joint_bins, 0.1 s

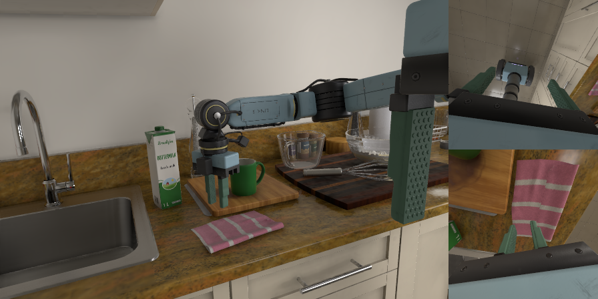R joints 57 68 -54 70 -102 90 -29, 444 -571 70, 0 1 -100, -44 90 1, 29. L joints 104 6 -88 74 102 -97 68, 470 -18 258, 0 0 -100, 0 -100 0, 110. Torso joints 357. Camera 645 46 343, -34 -91 -22, -93 36 -6

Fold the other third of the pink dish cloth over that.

136 118 126 110 123 129 99 68 128 128 128 128 128 128 128 255 128
